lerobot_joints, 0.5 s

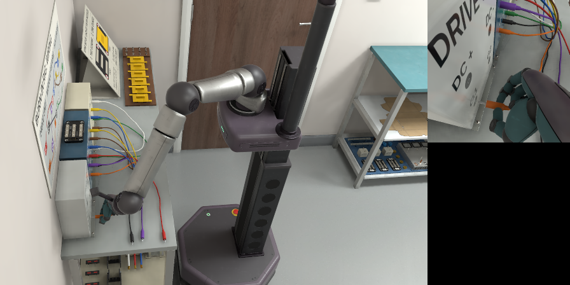R joints -38 75 4 65 130 -58 1, 591 272 51, 47 10 -88, -10 -98 -17, 1, tips 17 35 107, 19 57 109, 6 45 64, -10 43 57, -22 42 51. Torso joints 859. Base. Camera 494 1208 1295, -20 -70 -68, -98 17 11
{"j1.pos": -37.6, "j2.pos": 75.1, "j3.pos": 4.3, "j4.pos": 65.0, "j5.pos": 130.0, "j6.pos": -57.6, "j7.pos": 0.7, "grip.pos": 1, "thumb_x.pos": 17.0, "thumb_y.pos": 34.7, "thumb_z.pos": 106.7, "index_x.pos": 18.9, "index_y.pos": 56.5, "index_z.pos": 108.5, "middle_x.pos": 6.5, "middle_y.pos": 45.1, "middle_z.pos": 63.7, "ring_x.pos": -10.0, "ring_y.pos": 43.3, "ring_z.pos": 56.7, "little_x.pos": -21.5, "little_y.pos": 41.8, "little_z.pos": 51.4, "t1.pos": 858.6, "forward.pos": 0.0, "left.pos": 0.0, "turn_left.pos": 0.0}

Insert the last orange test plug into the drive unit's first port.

{"j1.pos": -37.0, "j2.pos": 76.1, "j3.pos": 4.6, "j4.pos": 62.6, "j5.pos": 130.3, "j6.pos": -58.6, "j7.pos": -0.4, "grip.pos": 0, "thumb_x.pos": 18.0, "thumb_y.pos": 39.9, "thumb_z.pos": 104.4, "index_x.pos": 19.4, "index_y.pos": 51.9, "index_z.pos": 106.6, "middle_x.pos": 6.5, "middle_y.pos": 44.2, "middle_z.pos": 63.5, "ring_x.pos": -10.0, "ring_y.pos": 43.4, "ring_z.pos": 56.6, "little_x.pos": -21.6, "little_y.pos": 41.5, "little_z.pos": 50.9, "t1.pos": 858.6, "forward.pos": 0.2, "left.pos": 0.0, "turn_left.pos": 0.0}
